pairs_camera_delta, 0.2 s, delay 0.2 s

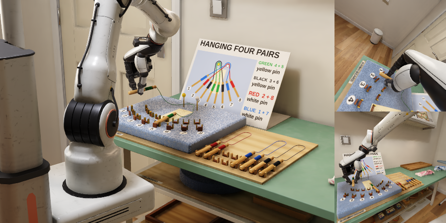R -109 -84 1967, 1 94 33, -66 -25 71, 0, tips 22 50 177, 23 80 178, 9 64 89, -15 61 80, -31 59 72. Camera 713, 0 -94 -33

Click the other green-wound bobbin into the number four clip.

position x=+18 y=+32 z=-32 rotation rx=-0.2 ry=-1.7 rz=-0.3 grip=+1 thumb thumb_x=+2 thumb_y=+16 thumb_z=-5 index index_x=+2 index_y=-16 index_z=-6 middle middle_x=+0 middle_y=+0 middle_z=+0 ring ring_x=+1 ring_y=+0 ring_z=+0 little little_x=+1 little_y=-1 little_z=+1
